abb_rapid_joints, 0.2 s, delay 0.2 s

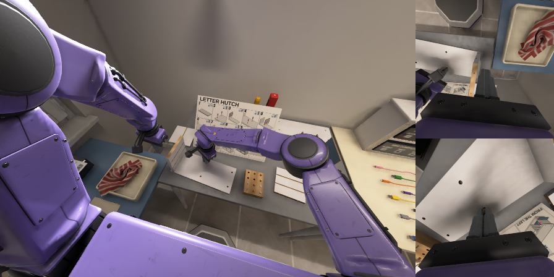R joints 92 -11 60 66 85 74 -93, 470 113 50, 0 0 -100, 59 81 0, 6. L joints 163 -8 -12 130 30 -41 -20, 387 295 208, 1 0 -100, 11 99 1, 0. Torso joints 789. Base. Head 14 52. Camera 123 18 698, 60 15 -79, 24 -97 0
T_ROB_R: MoveAbsJ [92.4,-10.8,59.8,66.0,85.0,74.5,-92.5], vmax, fine, tool0;
T_ROB_R: g_MoveTo 6.2;
T_ROB_L: MoveAbsJ [163.0,-8.2,-11.7,130.2,29.7,-41.3,-20.2], vmax, fine, tool0;
T_ROB_L: g_MoveTo 0.0;
Set_torso [789.0];
Set_base [0.0,0.0,0.0];
Set_head [14.1,52.0];

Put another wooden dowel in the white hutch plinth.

T_ROB_R: MoveAbsJ [92.0,-11.0,59.6,65.5,84.9,74.2,-92.6], vmax, fine, tool0;
T_ROB_R: g_MoveTo 0.0;
Set_base [-0.1,0.0,0.0];
